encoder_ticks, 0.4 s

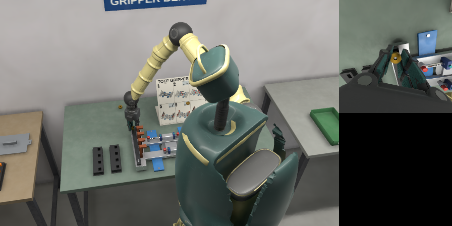R joints 115 10 23 99 122 31 116, 729 -104 93, 1 0 -100, -88 -48 0, 23. Torso joints 835. Base. Camera -453 759 1568, 52 -51 -68, -69 -72 2
3354,2163,2314,3179,3437,2395,3371,23,835,0,0,2048

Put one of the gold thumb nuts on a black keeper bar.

3377,2102,2253,3179,3555,2344,3690,37,835,0,0,2048
